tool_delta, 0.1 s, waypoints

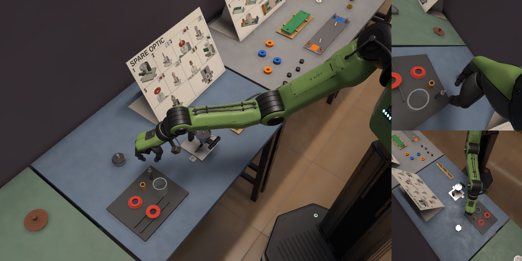R -154 1042 680, 0 100 1, -100 0 7, 15, tips 15 26 124, 15 68 125, 6 44 74, -10 40 66. Base. Camera 1157, 0 79 61, 100 0 0

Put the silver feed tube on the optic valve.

R512502510500501498499t500500500i500500500m500500499r500500500 B500500501
